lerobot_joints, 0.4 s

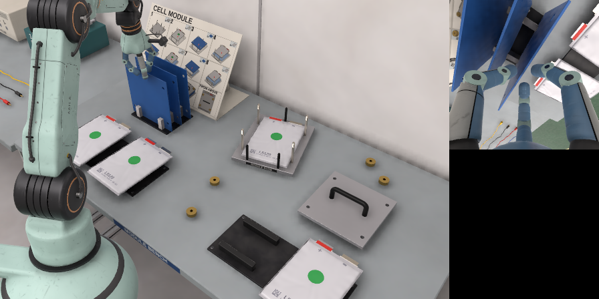R joints 2 20 84 -3 62 -149, 538 -34 206, 8 -5 -100, -84 53 -10, 24, tips 0 -20 146, 17 10 147, -17 10 147. Torso joints 255. Base. Camera -670 -507 991, 74 13 -66, 16 -99 -2
{"j1.pos": 2.3, "j2.pos": 20.3, "j3.pos": 83.9, "j4.pos": -2.9, "j5.pos": 62.1, "j6.pos": -148.6, "grip.pos": 17, "thumb_x.pos": 0.0, "thumb_y.pos": -20.1, "thumb_z.pos": 146.4, "index_x.pos": 17.5, "index_y.pos": 9.8, "index_z.pos": 146.8, "middle_x.pos": -17.1, "middle_y.pos": 10.2, "middle_z.pos": 146.5, "t1.pos": 255.0, "forward.pos": 0.0, "left.pos": 0.0, "turn_left.pos": 0.0}

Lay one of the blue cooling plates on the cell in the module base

{"j1.pos": 2.3, "j2.pos": 21.6, "j3.pos": 86.5, "j4.pos": -3.0, "j5.pos": 58.2, "j6.pos": -148.4, "grip.pos": 17, "thumb_x.pos": 0.0, "thumb_y.pos": -20.5, "thumb_z.pos": 146.4, "index_x.pos": 17.2, "index_y.pos": 9.7, "index_z.pos": 146.0, "middle_x.pos": -17.2, "middle_y.pos": 10.2, "middle_z.pos": 146.5, "t1.pos": 255.0, "forward.pos": -0.2, "left.pos": -0.1, "turn_left.pos": 0.0}
